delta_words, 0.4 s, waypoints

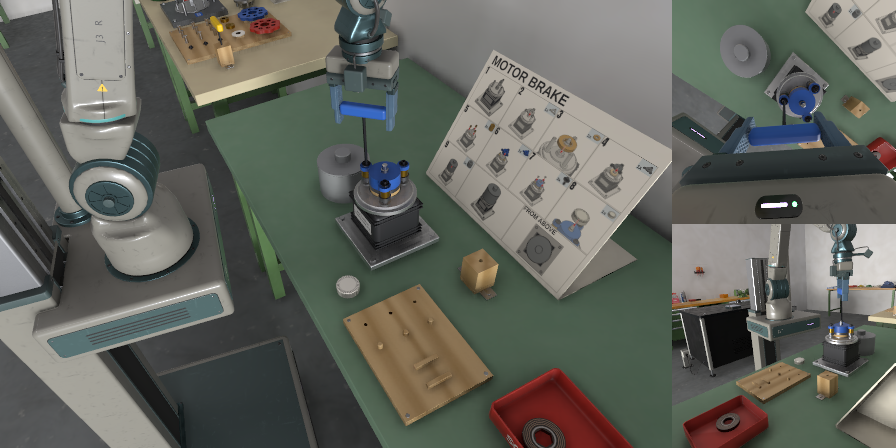R 12 472 746, -1 100 1, 93 1 -36, 84. Base. Camera 737, -6 70 72, 100 8 0

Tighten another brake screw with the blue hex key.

R left 1 down 1 cw 56 close 10 B500500500
